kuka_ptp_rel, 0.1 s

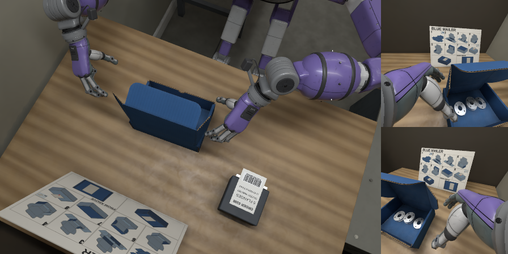R joints 79 54 -17 81 82 -86 15, 573 -333 979, -14 50 -86, 99 9 -11, 90, tips 15 -6 124, 24 99 125, 6 100 125, -10 40 66. L joints 119 41 -85 108 64 -56 93, 573 7 988, -2 -60 -80, -99 -10 10, 90, tips 15 6 125, 21 -99 125, 4 -99 125, -12 -99 122. Torso joints 366. Base. Camera 850 54 1792, -27 -12 -96, -38 92 -1

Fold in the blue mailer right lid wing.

R: PTP_REL {A1 -0.18, A2 -0.32, A3 0.25, A4 0.11, A5 -0.26, A6 0.71, A7 1.49}
R: GRIP(90.1)
L: PTP_REL {A1 -0.05, A2 0.02, A3 0.01, A4 0.23, A5 -0.16, A6 -0.08, A7 0.23}
L: GRIP(89.5)
